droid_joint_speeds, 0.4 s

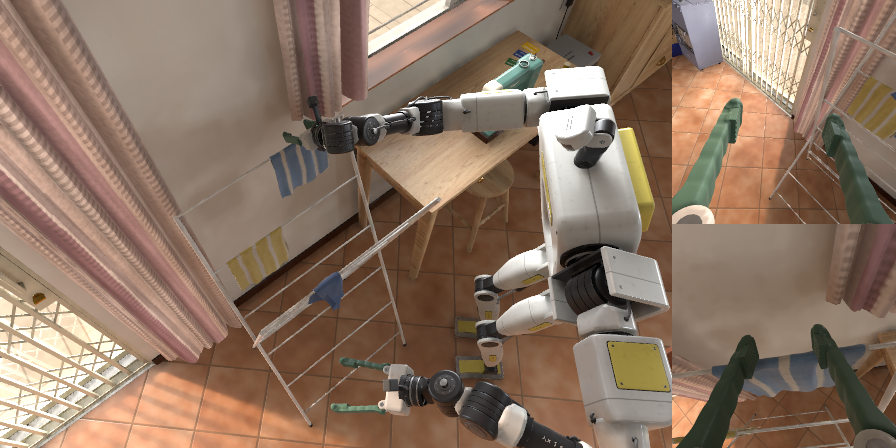R joints 98 -1 -49 60 -3 -109 72, 803 -178 1342, 57 -58 -59, -71 -70 0, 60. L joints 127 93 -104 122 -32 -21 102, 604 519 1265, 91 -8 -42, -9 -100 0, 90. Torso joints 538. Camera 554 772 2408, 8 -51 -85, -99 -10 -4

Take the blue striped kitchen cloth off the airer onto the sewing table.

[-0.09, 0.04, -0.05, 0.03, 0.03, 0.06, 0.04, 0.52, 0.00, 0.00, 0.00, 0.00, 0.00, 0.00, 0.00, 0.28, 0.000]
